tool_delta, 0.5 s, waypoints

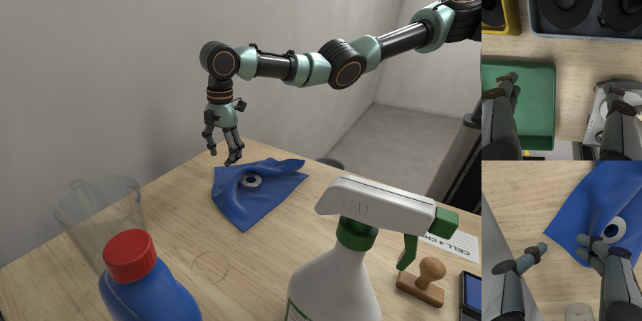R -51 332 553, -2 100 1, 75 2 -66, 45, tips 0 -32 145, 12 30 147, -12 30 146. L 578 305 -28, 0 100 0, -80 0 60, 126, tips 0 75 145, 12 -74 147, -12 -74 147. Camera 395, 0 53 85, 100 1 0

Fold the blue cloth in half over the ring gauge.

R510498536493493494501t500500500i500500500m500501500 L500500500500500500500
